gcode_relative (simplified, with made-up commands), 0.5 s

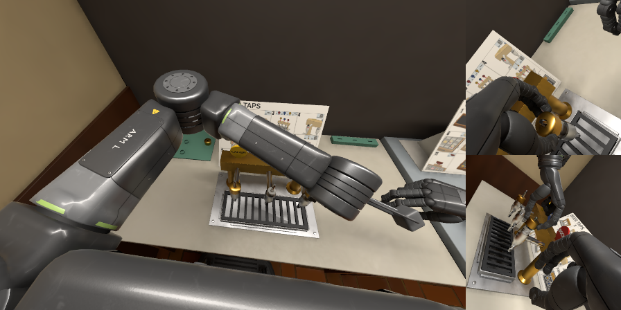R 252 -387 222, 14 38 -91, 31 86 40, 26, tips 15 26 124, 24 67 126, 7 68 126, -10 40 66, -21 39 60. L 281 -195 221, 0 0 -100, -91 42 0, 30, tips 15 -24 124, 24 -68 125, 7 -69 125, -10 -42 56, -22 -42 51. Base. Head 7 52. Camera 75 5 624, 60 8 -80, 12 -99 -1

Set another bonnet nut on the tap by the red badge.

T1 G91 G1 X0.0 Y0.0 Z0.0 A0.0 B0.0 C0.0 S26.4
T2 G91 G1 X0.3 Y-0.1 Z-11.3 A0.0 B0.0 C0.0 S14.8
